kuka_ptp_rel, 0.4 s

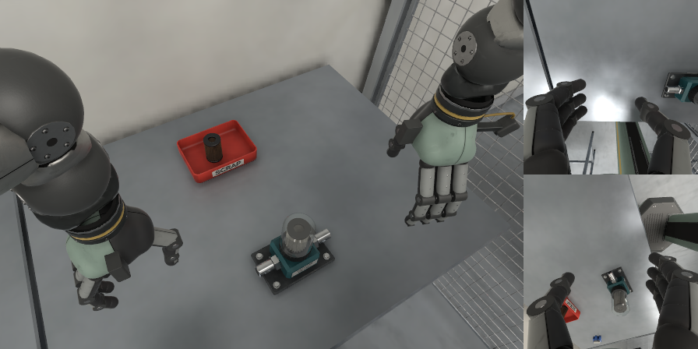R joints 119 13 -108 107 -71 23 1, 464 -12 204, 1 0 -100, -100 -3 -1, 110, tips 0 -65 145, 23 62 147, 0 63 147, -23 63 147. L joints 150 75 -146 128 -84 11 -114, 379 404 165, 0 0 -100, 34 -94 0, 73, tips 0 46 145, 23 -44 146, 0 -45 146, -23 -44 147. Torso joints 756. Base. Camera 189 258 625, 59 -8 -80, -12 -99 1

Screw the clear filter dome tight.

R: PTP_REL {A1 0.15, A2 2.95, A3 -0.79, A4 1.45, A5 -0.30, A6 -0.50, A7 -1.81}
R: GRIP(110.2)
L: PTP_REL {A1 0.05, A2 0.17, A3 -0.07, A4 -0.12, A5 -0.08, A6 -0.06, A7 -0.23}
L: GRIP(72.2)
